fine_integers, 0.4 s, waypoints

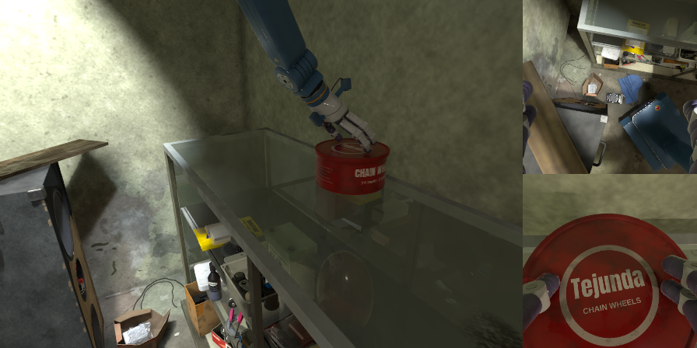R 688 -583 385, 43 -50 -75, -70 -71 7, 90, tips 0 -54 146, 12 53 146, -12 54 146. L 568 213 813, 34 -25 -91, -61 -79 0, 126, tips 0 75 145, 12 -74 147, -12 -74 147. Camera -102 -622 600, 88 31 -36, 32 -95 -5
68761,-58304,38481,24796,-9852,8942,8997,0,-5368,14557,1151,5293,14644,-1151,5383,14647,56840,21294,81270,27846,-9521,6159,12610,0,7514,14544,1152,-7408,14653,-1152,-7408,14653

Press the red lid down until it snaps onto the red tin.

68648,-58430,39036,24805,-9672,8743,9148,0,-5741,14555,1152,5332,14641,-1152,4913,14740,56996,21127,81731,27855,-9546,6282,12610,0,7515,14544,1152,-7408,14653,-1152,-7408,14653
